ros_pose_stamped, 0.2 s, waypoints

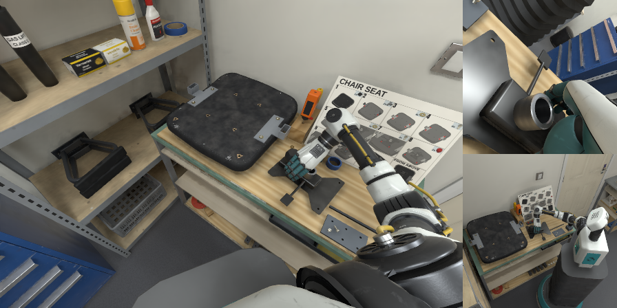R 378 -427 54, 24 11 -97, -40 92 0, 81, tips 15 -1 125, 21 95 125, 4 95 125, -12 96 122, -28 96 107. Base. Head -20 50. Camera 72 -32 677, 59 -22 -78, -34 -94 0
pose: {position: {x: 0.3783, y: -0.4267, z: 0.0536}, orientation: {x: -0.204, y: 0.970, z: 0.028, w: 0.127}}
gripper: {position: 0.0806}
thumb: {thumb_x: 0.0150, thumb_y: -0.0010, thumb_z: 0.1246}
index: {index_x: 0.0208, index_y: 0.0946, index_z: 0.1251}
middle: {middle_x: 0.0041, middle_y: 0.0946, middle_z: 0.1251}
ring: {ring_x: -0.0124, ring_y: 0.0955, ring_z: 0.1217}
little: {little_x: -0.0279, little_y: 0.0960, little_z: 0.1066}
base: {forward: 0.0000, left: 0.0000, turn_left: 0.000}
head: {pan: -0.348, tilt: 0.873}

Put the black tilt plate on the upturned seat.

pose: {position: {x: 0.3785, y: -0.4265, z: 0.0507}, orientation: {x: -0.204, y: 0.970, z: 0.027, w: 0.127}}
gripper: {position: 0.0808}
thumb: {thumb_x: 0.0151, thumb_y: -0.0017, thumb_z: 0.1243}
middle: {middle_x: 0.0041, middle_y: 0.0948, middle_z: 0.1251}
ring: {ring_x: -0.0124, ring_y: 0.0958, ring_z: 0.1217}
little: {little_x: -0.0280, little_y: 0.0958, little_z: 0.1067}
base: {forward: -0.0001, left: -0.0002, turn_left: 0.000}
